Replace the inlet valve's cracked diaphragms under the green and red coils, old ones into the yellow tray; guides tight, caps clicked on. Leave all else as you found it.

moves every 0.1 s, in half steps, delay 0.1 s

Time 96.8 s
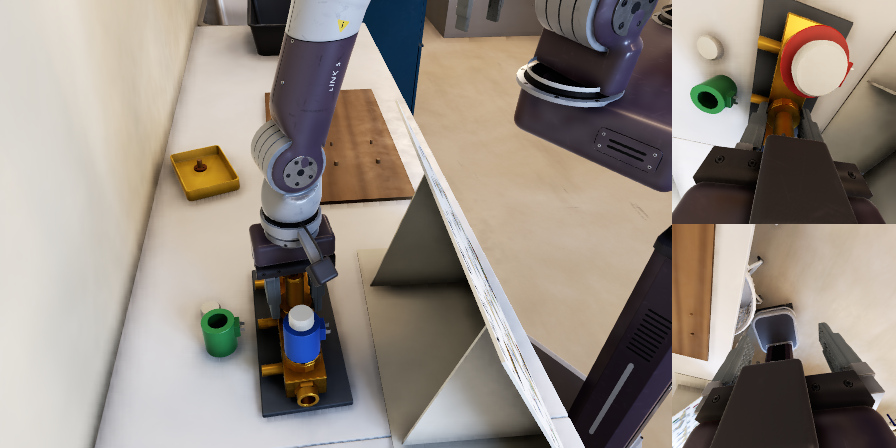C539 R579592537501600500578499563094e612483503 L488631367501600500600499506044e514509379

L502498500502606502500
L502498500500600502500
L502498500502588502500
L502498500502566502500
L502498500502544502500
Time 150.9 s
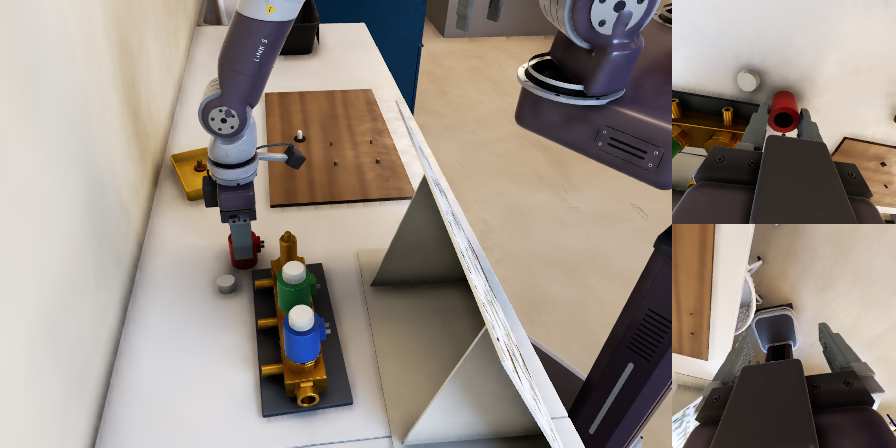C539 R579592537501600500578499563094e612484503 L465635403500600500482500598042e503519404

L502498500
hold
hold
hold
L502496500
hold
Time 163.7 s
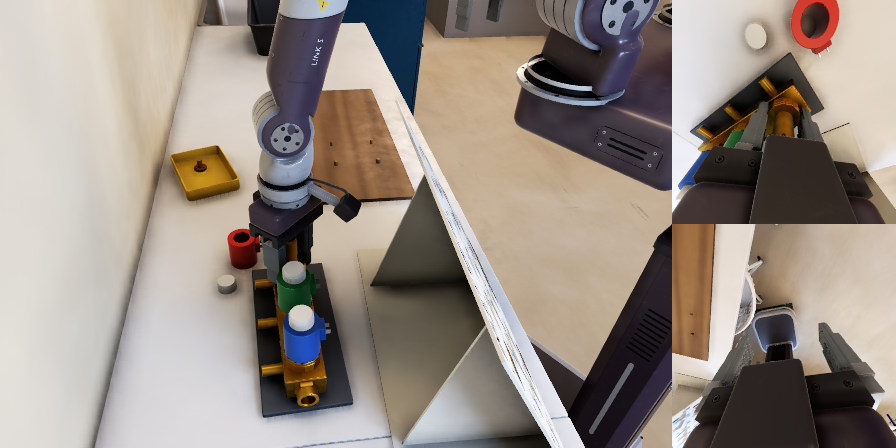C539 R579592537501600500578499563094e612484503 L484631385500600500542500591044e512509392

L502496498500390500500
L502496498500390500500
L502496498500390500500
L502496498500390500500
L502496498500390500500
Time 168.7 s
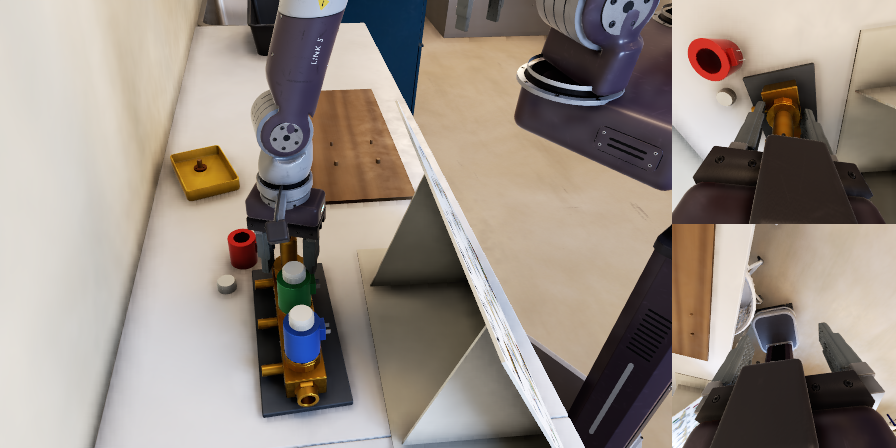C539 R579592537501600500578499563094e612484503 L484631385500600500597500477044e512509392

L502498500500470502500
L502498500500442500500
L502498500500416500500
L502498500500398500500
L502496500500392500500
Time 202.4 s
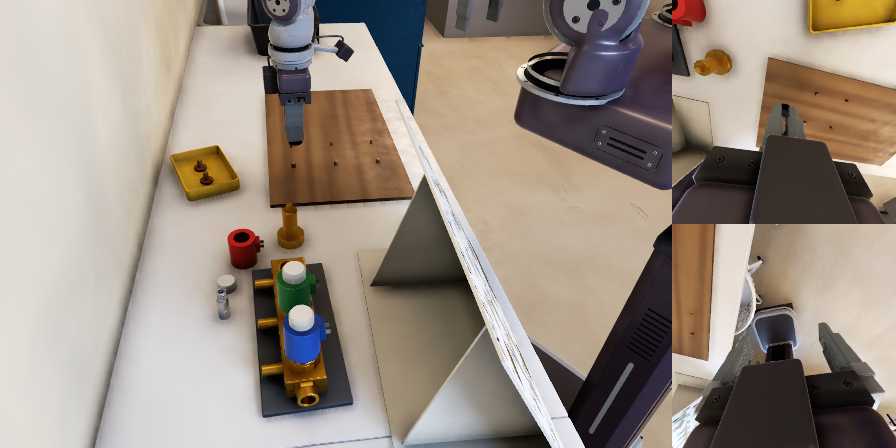C539 R579592537501600500578500563094e612484503 L483613444500600501483499599009e520497429

L505494392
L505494392
L507496390
L505498390
L503498392498500502500
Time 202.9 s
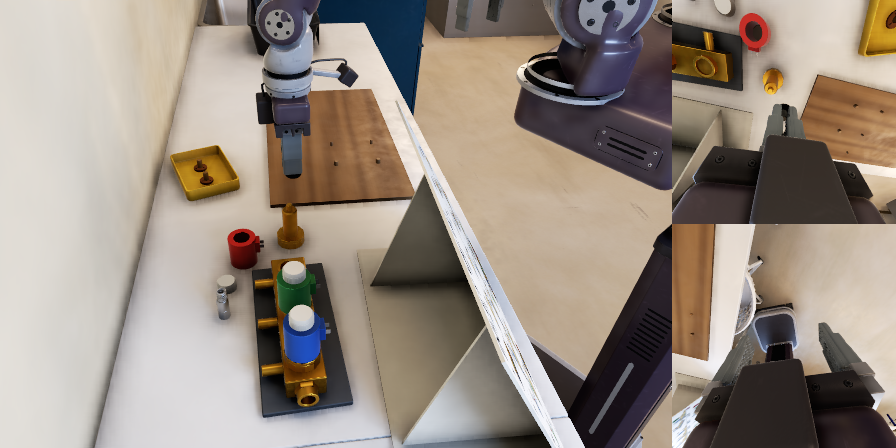C539 R579592537501600500578500563094e612484503 L484612416500600501483499599009e519494412

L503498392
L505498392
L506502394
L504518414
L503538436
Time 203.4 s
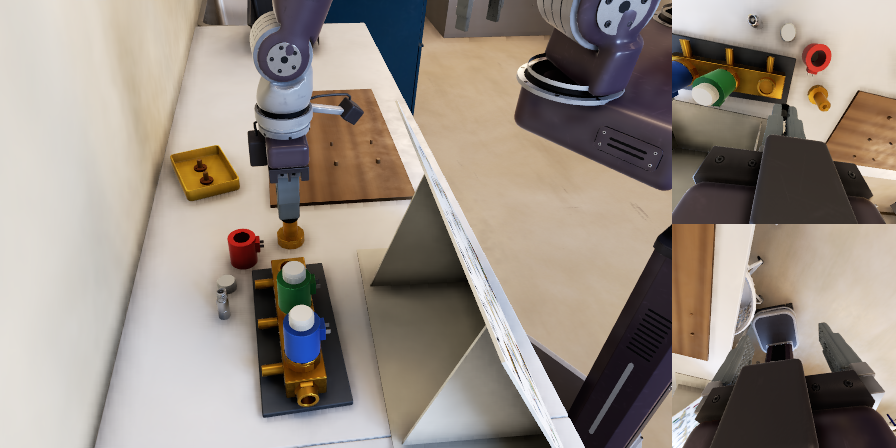C539 R579592537501600500578499563094e612484503 L484613390500600501483499599009e519495396

L502552464
L502554484
L502544496
L504528498
L502512498
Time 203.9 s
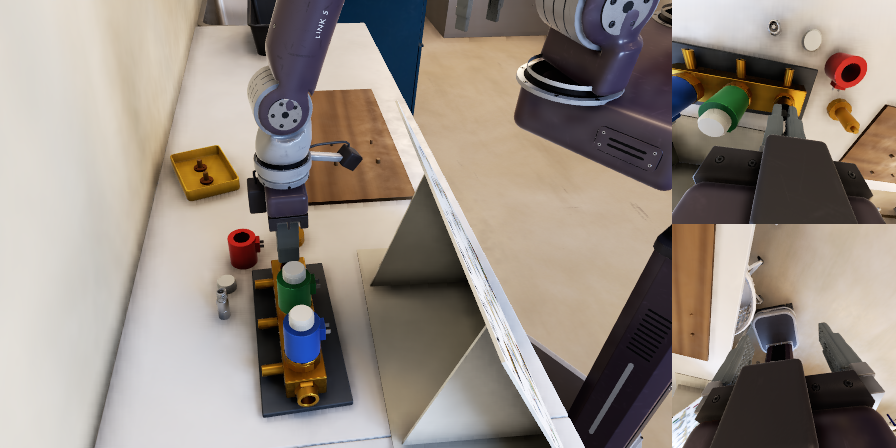C539 R579592537501600500578499563094e612484503 L484625385500600500483500599009e514504393

L502502498
hold
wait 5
L502500500
L502502500
L504504500
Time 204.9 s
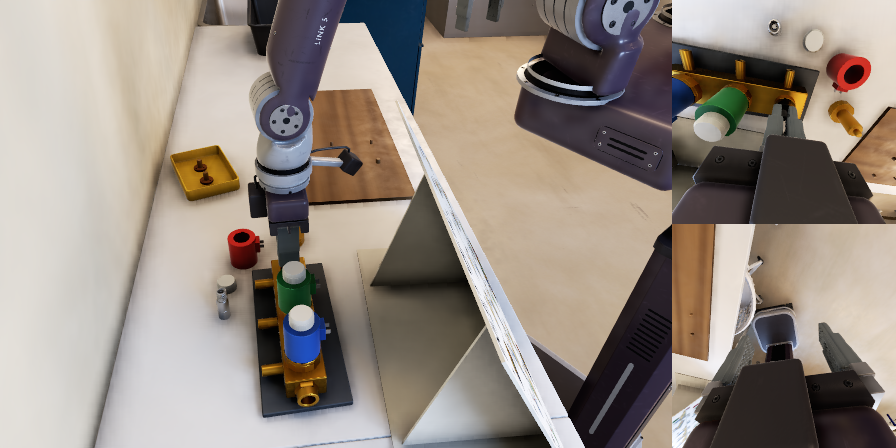C539 R579592537501600500578499563094e612484503 L484626385500600500483500599009e514505392

L504506500
L502506500
L502506500
L504506500
L504504500
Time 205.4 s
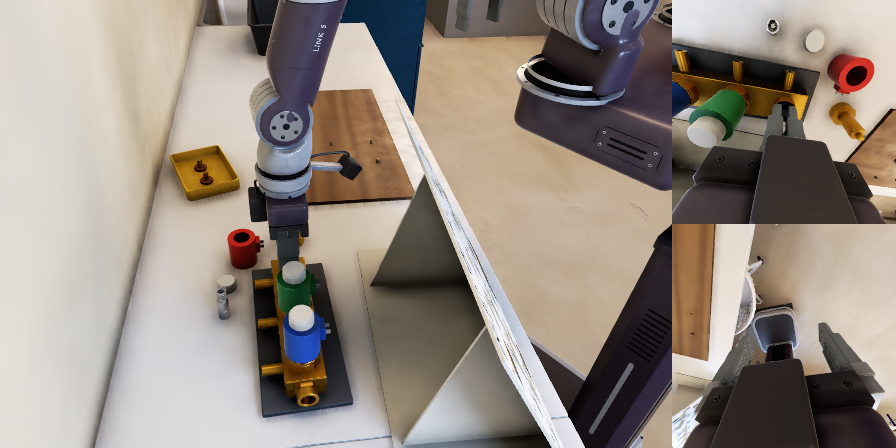C539 R579592537501600500578499563094e612484503 L484628385500600500483500599009e513507392

L504504498
L502500498
hold
hold
L502498498498500500515
hold
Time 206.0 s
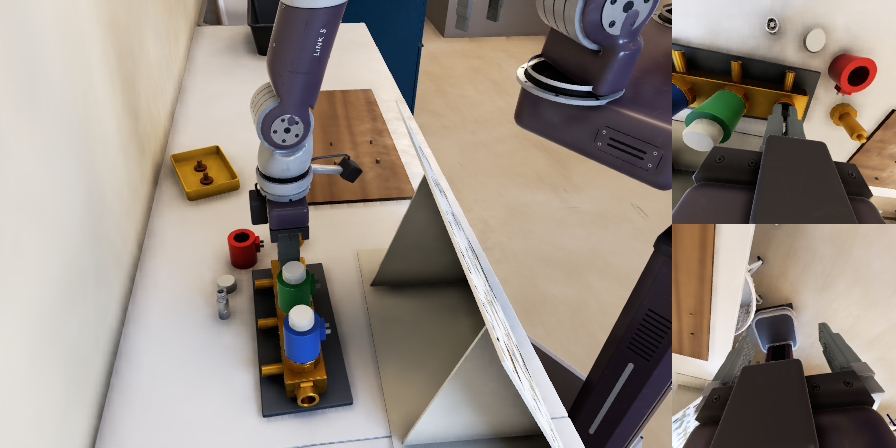C539 R579592537501600500578499563094e612484503 L484629385500600500483500599009e513507392

L502498498500500500500
hold
L502488500
L502474500
L491464495
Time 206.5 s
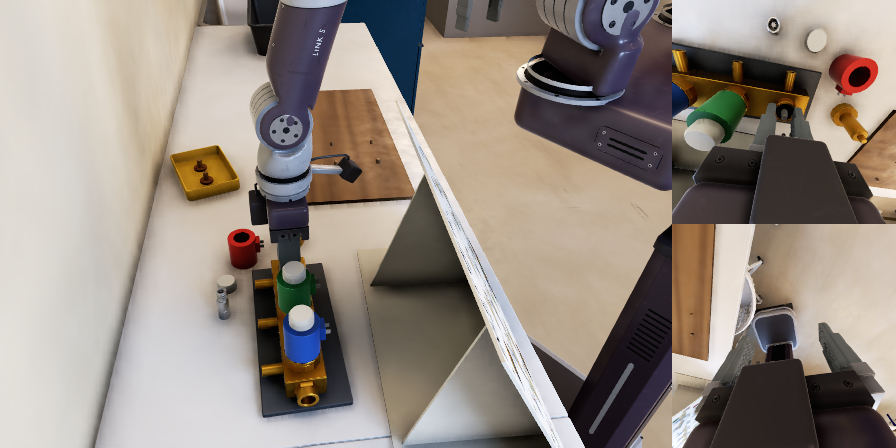C539 R579592537501600500578499563094e612484503 L484627385500600500483500599024e514505393

L472464485
L447474472500500500506
L428488461
L424496459
L433498466
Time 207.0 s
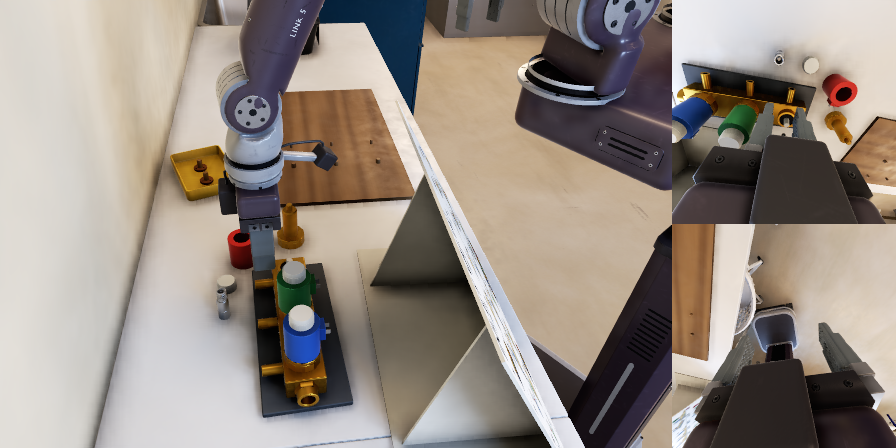C539 R579592537501600500578499563094e612484503 L472621379501600500483500599030e511508389

L453498474
L470498484
L485498492
hold
L500496498
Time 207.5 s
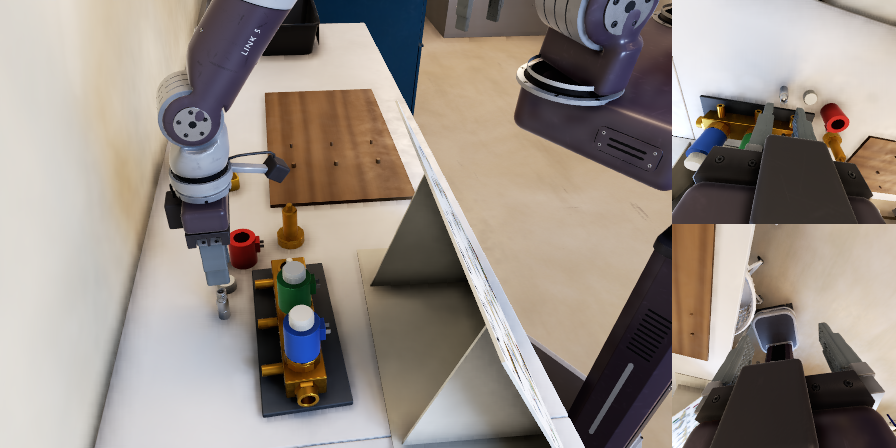C539 R579592537501600500578499563094e612484503 L462621374501600500483500599030e508513388

hold
hold
hold
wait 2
L502520500
L502544500
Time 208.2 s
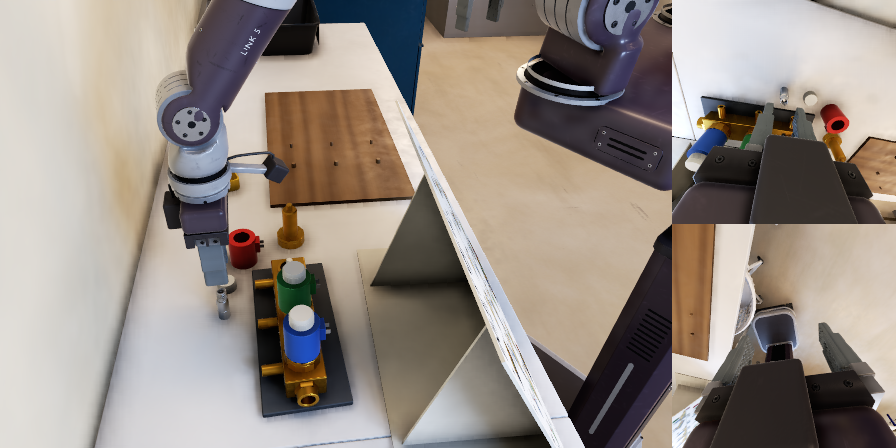C539 R579592537501600500578499563094e612484503 L462622373500600500483500599030e507514387

L502568500
L500578498
L502564498
L504540500
L504516500
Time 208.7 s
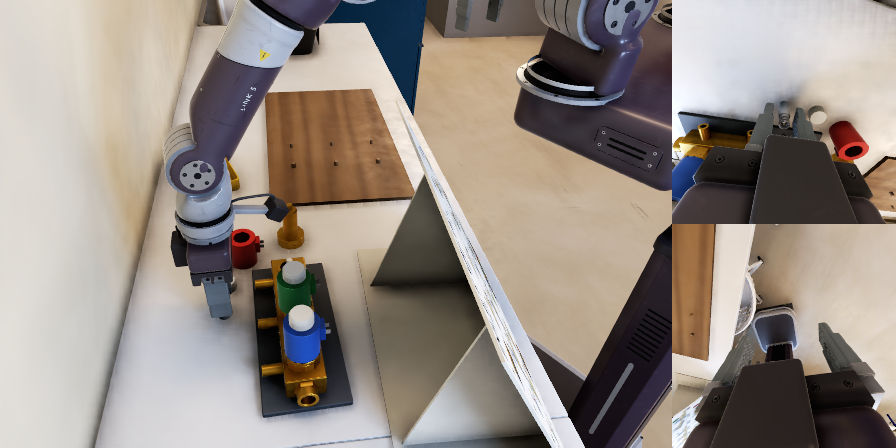C539 R579592537501600500578499563094e612484503 L462638373501600500483500599030e504527386

hold
hold
hold
L502498500500500502481
hold
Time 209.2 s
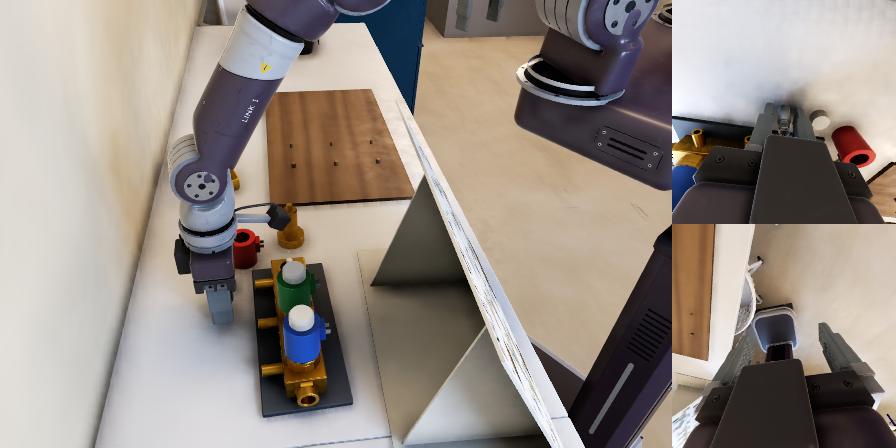C539 R579592537501600500578499563094e612484503 L462640373500600500483500599030e504527386

hold
hold
hold
L502498498502500500493
hold
L502498500500500500500
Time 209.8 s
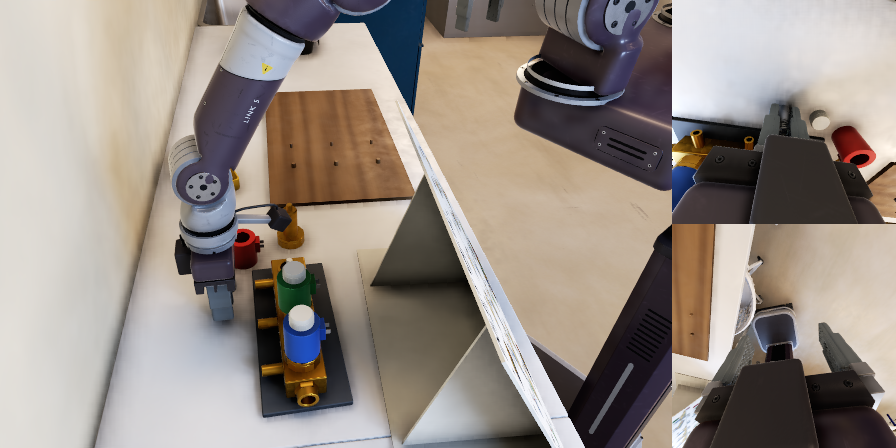C539 R579592537501600500578499563094e612484503 L462640373500600500483499599016e504527386

hold
hold
hold
hold
L502482498
L504462500
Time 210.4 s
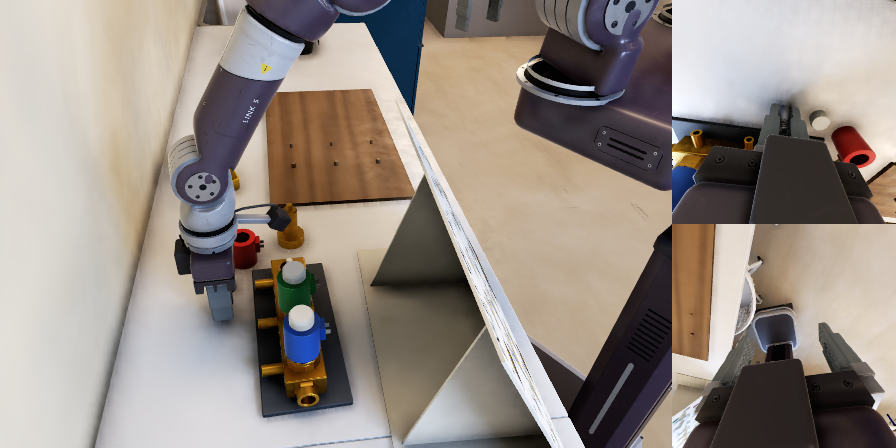C539 R579592537501600500578499563094e612484503 L462639373500600500483500599016e504527386

L510436503
L521418509
L536412516
L551418526
L570438534
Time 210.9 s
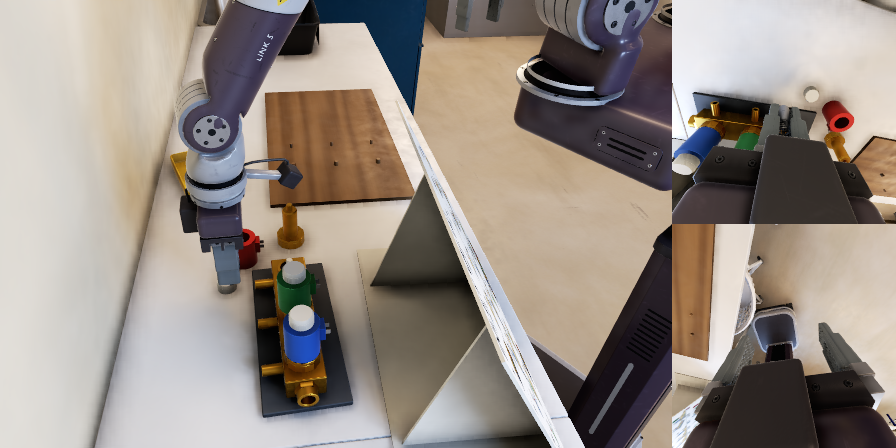C539 R579592537501600500578499563094e612484503 L468620377499600500483500599016e511508389

L580460540
L576482537
L563498529
L540518519
L517532508
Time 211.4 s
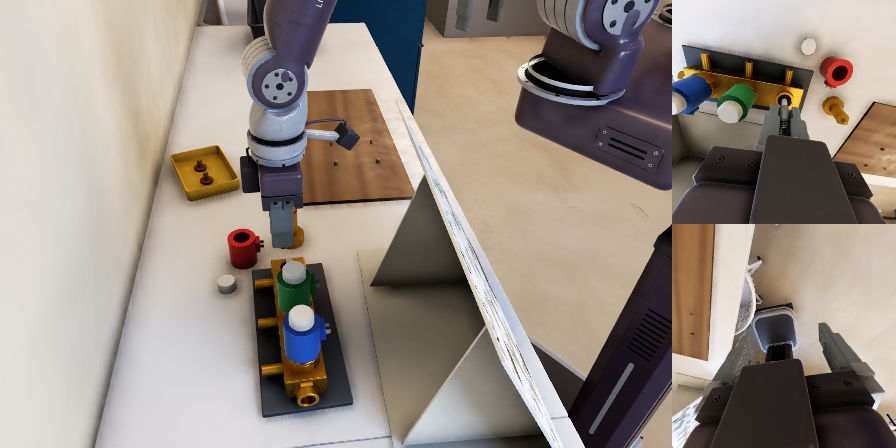C539 R579592537501600500578499563094e612484503 L484617385499600500483500599016e518498393

L506532501
L502520498
L504508498
hold
hold
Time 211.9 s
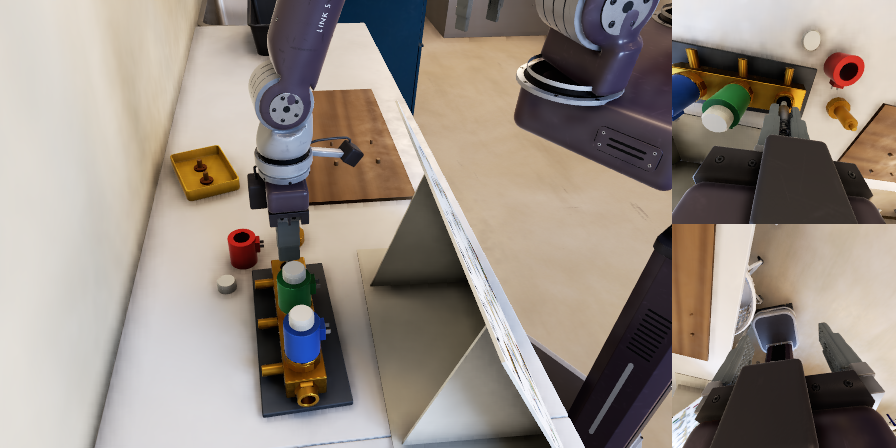C539 R579592537501600500578499563094e612484503 L484622385500600500483500599016e516502393

hold
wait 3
L502496500
hold
hold
hold
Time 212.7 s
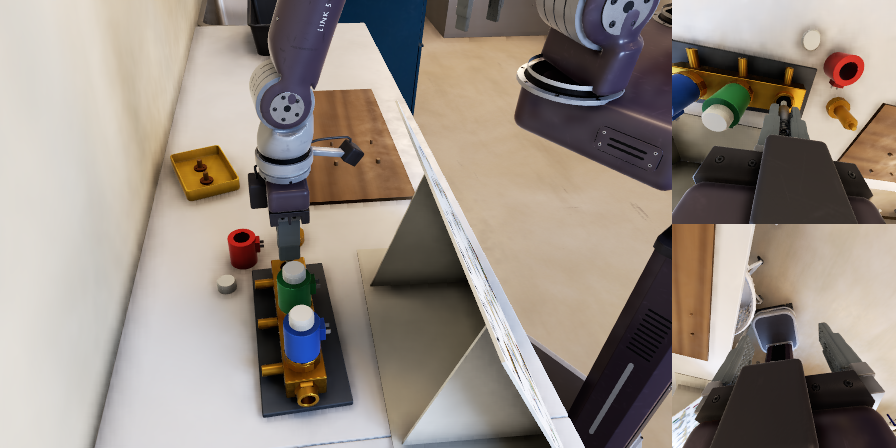C539 R579592537501600500578499563094e612484503 L484622385500600500483500599016e516502393

L502500500
hold
L504504500
L504508498
L502510498
L500508500
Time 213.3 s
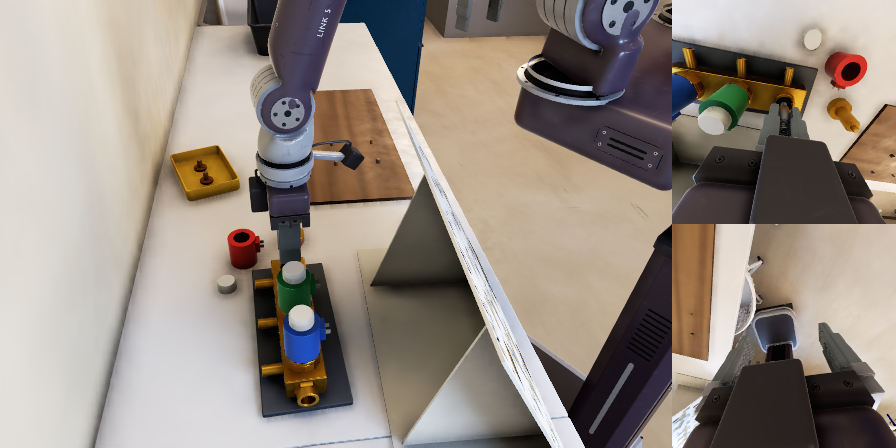C539 R579592537501600500578499563094e612484503 L484624385500600500483500599016e515504393

L502508500
L502508500
L502510498
L502508498
L504504500
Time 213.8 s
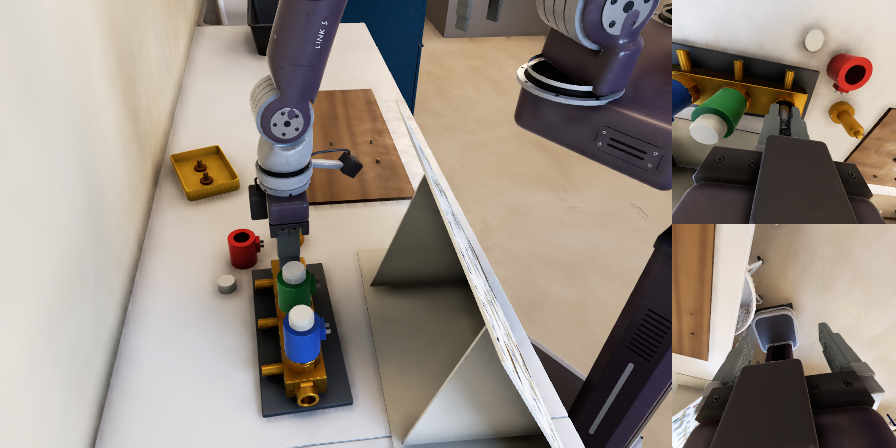C539 R579592537501600500578499563094e612484503 L484627385500600500483500599016e514506392

hold
hold
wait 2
L504500500500500500515
L504500500500500500514
hold
